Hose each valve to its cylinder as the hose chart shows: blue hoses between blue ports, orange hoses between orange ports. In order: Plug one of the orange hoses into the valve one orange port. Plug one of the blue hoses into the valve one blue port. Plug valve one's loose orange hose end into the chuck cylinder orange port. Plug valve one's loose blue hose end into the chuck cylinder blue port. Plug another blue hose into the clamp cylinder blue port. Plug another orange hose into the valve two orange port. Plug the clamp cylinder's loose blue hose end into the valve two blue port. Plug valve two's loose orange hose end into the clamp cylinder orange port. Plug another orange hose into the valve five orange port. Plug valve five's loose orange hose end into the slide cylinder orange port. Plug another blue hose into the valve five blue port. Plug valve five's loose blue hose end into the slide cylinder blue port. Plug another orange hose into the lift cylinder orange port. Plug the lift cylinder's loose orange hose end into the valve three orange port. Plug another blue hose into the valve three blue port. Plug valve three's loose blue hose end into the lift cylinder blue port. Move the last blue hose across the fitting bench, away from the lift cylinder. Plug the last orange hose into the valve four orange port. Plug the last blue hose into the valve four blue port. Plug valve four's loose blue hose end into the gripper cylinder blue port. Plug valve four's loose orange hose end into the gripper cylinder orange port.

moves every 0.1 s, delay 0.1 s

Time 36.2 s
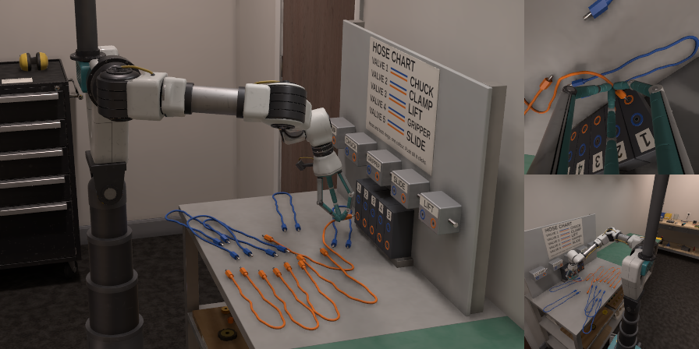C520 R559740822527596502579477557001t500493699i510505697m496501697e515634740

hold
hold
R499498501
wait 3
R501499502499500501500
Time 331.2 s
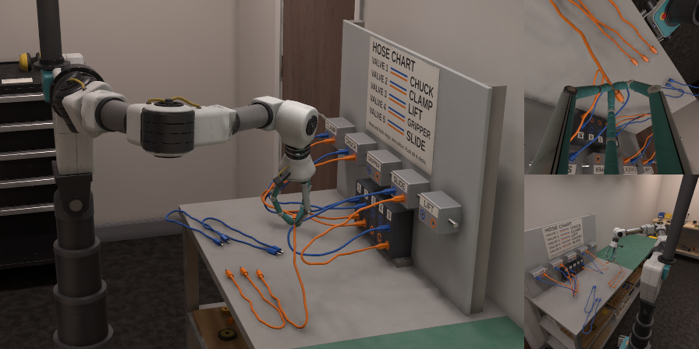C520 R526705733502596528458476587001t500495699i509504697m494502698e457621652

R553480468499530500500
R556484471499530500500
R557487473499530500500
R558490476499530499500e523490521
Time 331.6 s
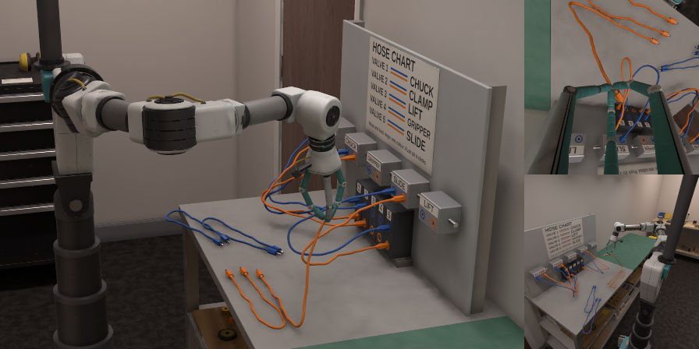C520 R545697721511596525491476597001t500495699i509504697m494502698e459620654

R558494482500530499500e527489526
R558498487500530499500
R555503493499530499500
R552505498499529499500
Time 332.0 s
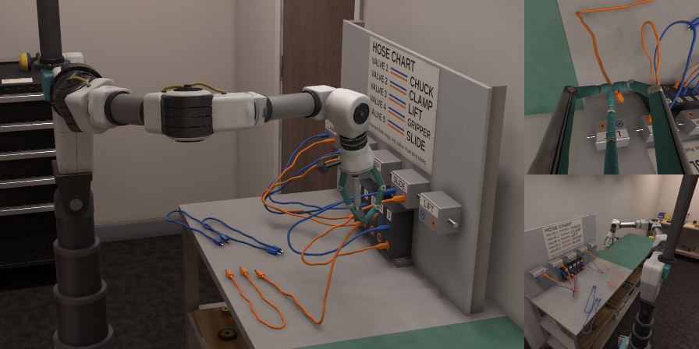C520 R566695713518596520525476594001t500495699i509504697m494502698e468616663

R544507503499528499500
R536507506499526499500
R525506506499522499500
R516504505499516499500e513501521
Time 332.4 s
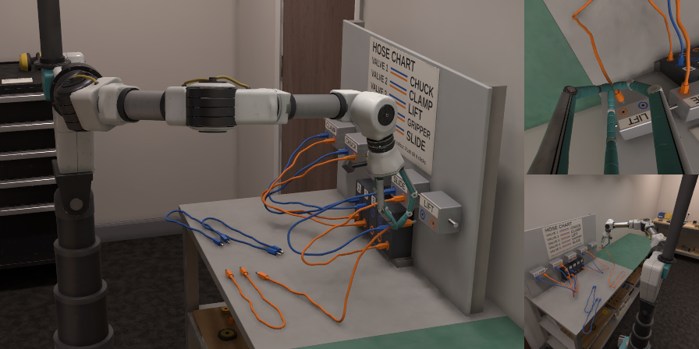C520 R583698713524596512555477580001t500495699i509504697m494502698e478616675

R507501503500509499500e507499512
R502499502
R499499501500501499500
hold
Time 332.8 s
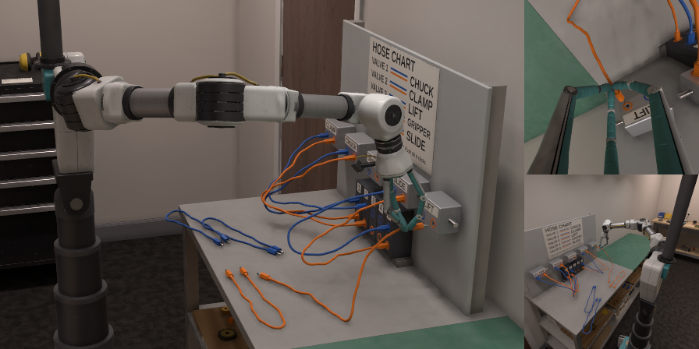C520 R588699714526596508566477571001t500495699i509504697m494502698e481615680

hold
hold
hold
R501497503
R503496505
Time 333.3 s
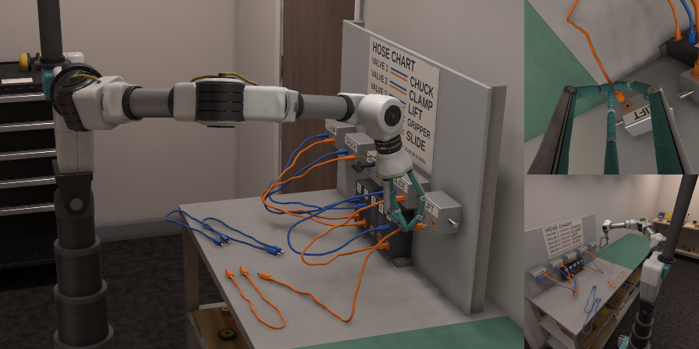C520 R588700714526596508566476571001t500495699i509504697m494502698e481615680

R506496507
R506496507
R504497504
hold
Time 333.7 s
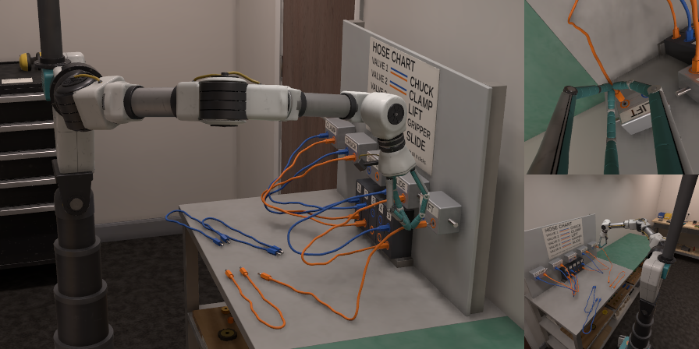C520 R590699715526596508566476571001t500495699i509504697m494502698e483615683

hold
hold
hold
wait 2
R498498501
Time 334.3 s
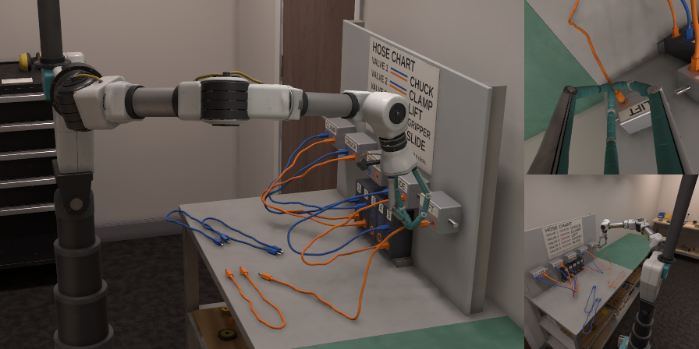C520 R591699716526596508566476571001t500495699i509504697m494502698e483616684

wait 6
R499499501
R501501501
R502502501
R502501501i485493493
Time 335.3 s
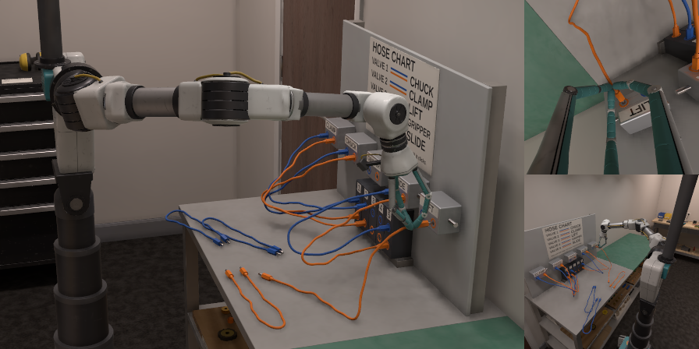C520 R591699715526596508566476571001t500494699i509503697m494502698e483616684

R502501501
R502500502
R502499503
R503497504
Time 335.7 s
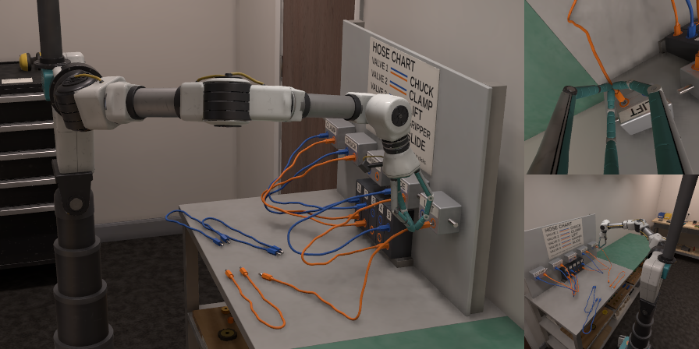C520 R593700715526596508566477571002t500494699i509503697m495501698e484617686

R504495504t500505498
R505494504
R506495505
R506496505i484495494
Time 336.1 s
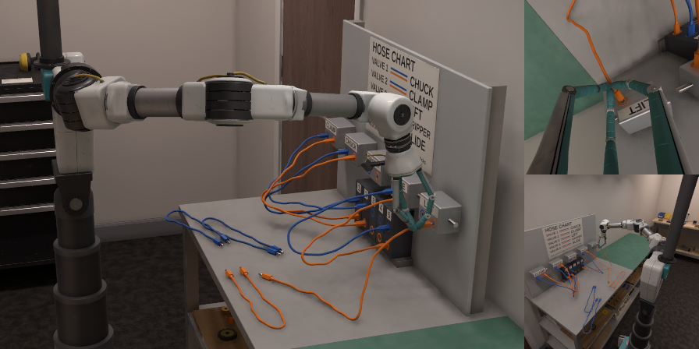C520 R594700716526596507566477571002t500492700i509501697m495500698e485617688

R504497504
R503497503
hold
R502497503
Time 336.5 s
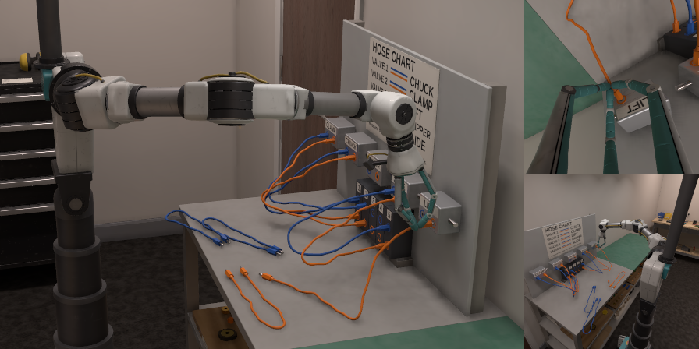C520 R595699716525596507566477571003t500491700i509500697m495499698e486617690

hold
R501497503500500498500t500496500i502507503m494508502
R500498502501500494500t500491499i506510503m488512502
R498499501501500488500t500491499i507512503m487513502
R493501499501500481500t500495500i505505501m486516504
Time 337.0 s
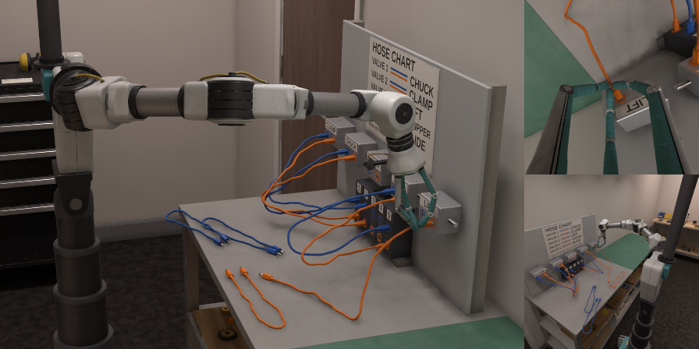C520 R595699717527596507566476571009t500486699i511506699m493499697e486617689

R489503499501500475500t500500501i501500500m496505501
R486503500500499471500i499498500m502497500e463512445
R486504503499499469500m504495500
R486505505498497469500i499499500
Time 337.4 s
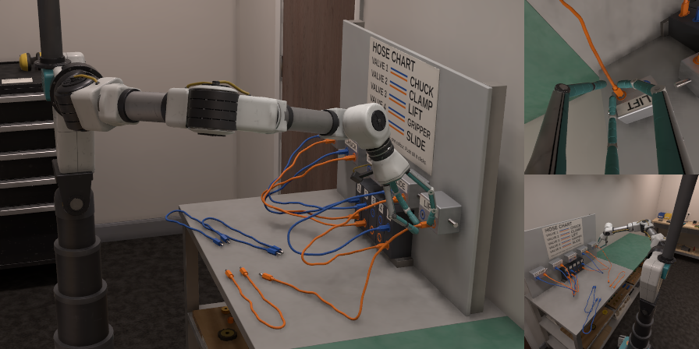C520 R595699716551586507557460571026t500482700i515510700m482512700e476618672

R488505505496496469500m502498500
R490505502495492470500
R493504501495488471500
R495504499495485473500e475542480
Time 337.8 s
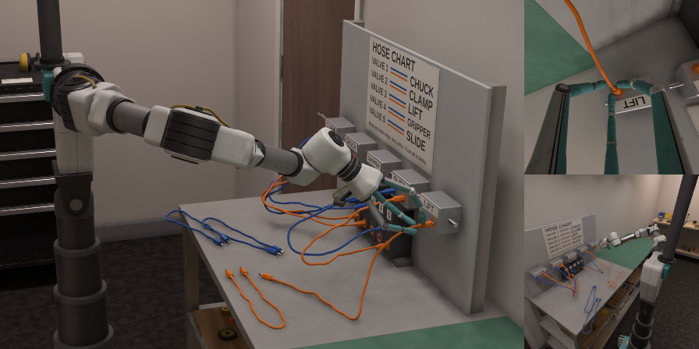C520 R594700717578563506538446575022t500483700i514509700m485508700e466629660

R496504498494485474500e477541484
R496504496494486476500e479540488
R497504496495488477500e484536493
R497504497496489479500e486534496
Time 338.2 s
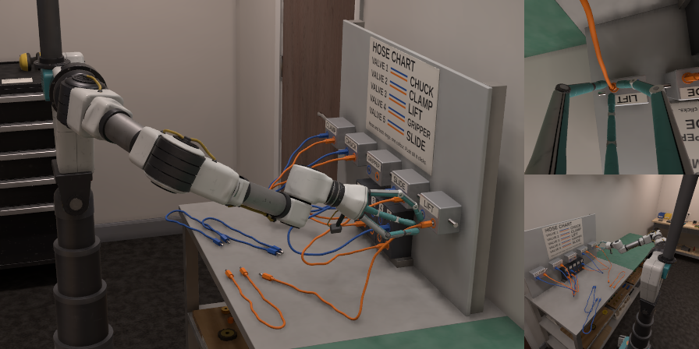C520 R593700717591537517507444583022t500483700i514509700m485508700e459641654

R497504498497491481500e489530499
R497504499497492484500e494520501
R497501500498494489500e498512502
hold
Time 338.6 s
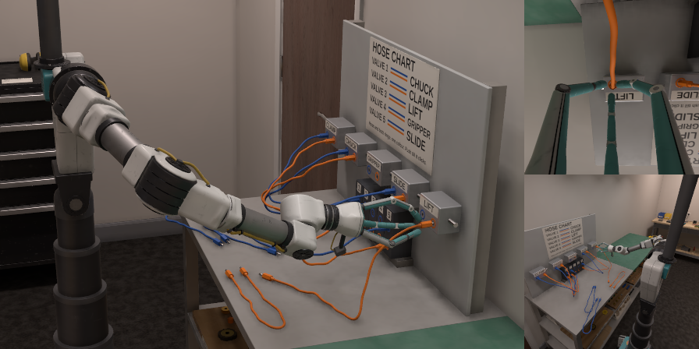C520 R593701716595517526486449585022t500483700i514509700m485508700e455651653

R498497503
hold
R498498502500500499500
hold
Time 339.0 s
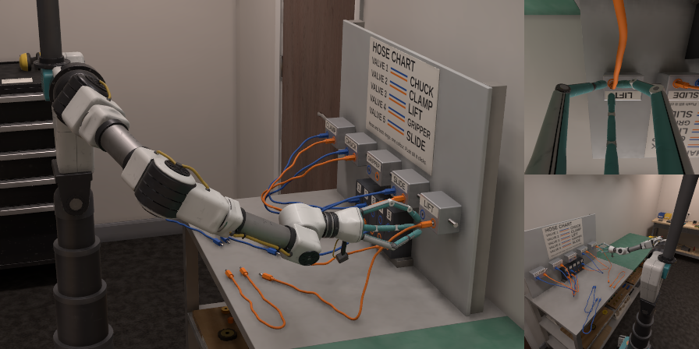C520 R593700716595513529481450585022t500483700i514509700m485508700e454653653

hold
Rt500507500i497498500m503498500
Rt500509500i491494500m509495500
Rt500509500
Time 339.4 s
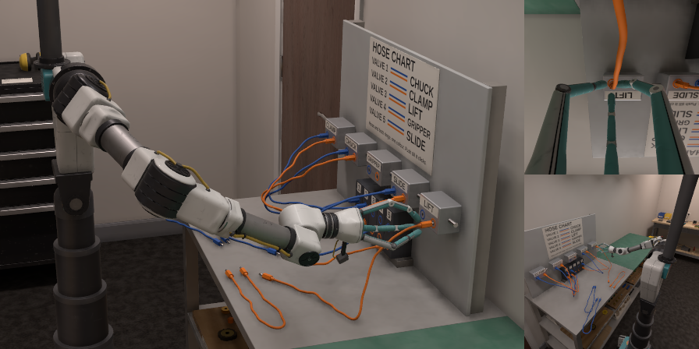C520 R593701716595512528481450585019t500484700i514509700m486508700e455653654

hold
Rt500503499
hold
hold
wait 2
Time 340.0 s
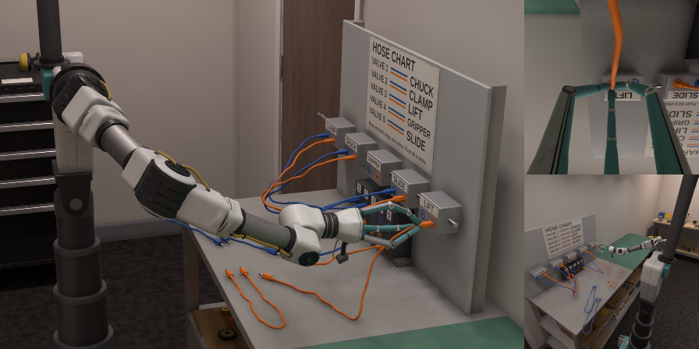C520 R593701716595512529481450585004t500491700i508505701m493504700e455653654

hold
hold
R499497503
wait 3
R502497503
R505497505
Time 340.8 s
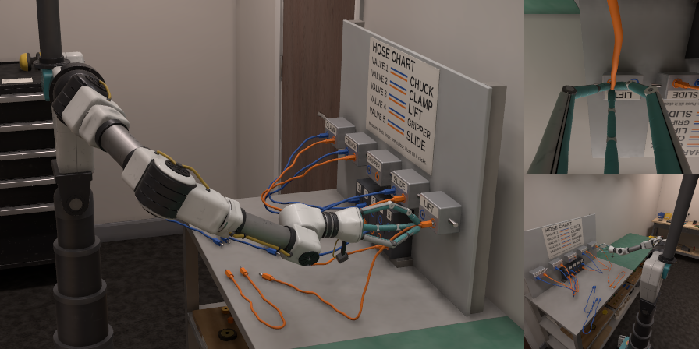C520 R593700717595512529481450585004t500491700i508505701m493504700e455653654

R508496506
R511495506i497498499m502499499
R512495506t500504499i494497497m503499498
R514495506t500506499i490495496
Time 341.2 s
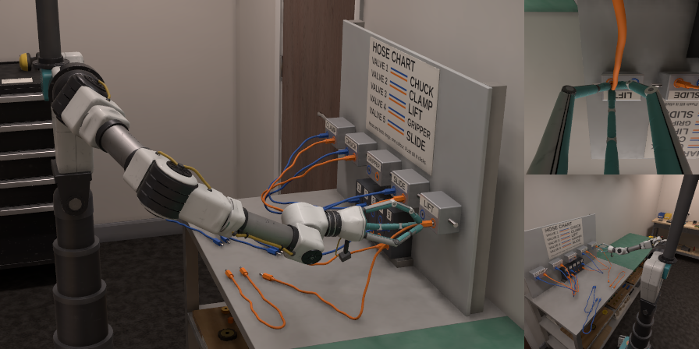C520 R595700717595512529481450585004t500491700i510505701m495503698e456654655

R514496507t500508499i486494495m500499502
R515495507t500510498i485494495
Rt500512497i485495495m502497502
hold
